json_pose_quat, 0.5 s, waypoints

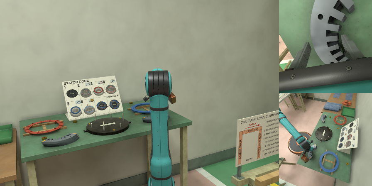R 444 -277 38, 0 0 -100, 99 -12 0, 69. Base. Camera -961 764 641, 82 -52 -24, -55 -84 -5
{"arm": {"position": [0.444, -0.277, 0.038], "rotation": [0.000, 0.749, 0.662, 0.000], "gripper": 0.069}, "base": [0.000, 0.000, 0.000]}

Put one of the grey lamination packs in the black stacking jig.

{"arm": {"position": [0.445, -0.274, 0.059], "rotation": [-0.001, 0.746, 0.665, 0.000], "gripper": 0.041}}
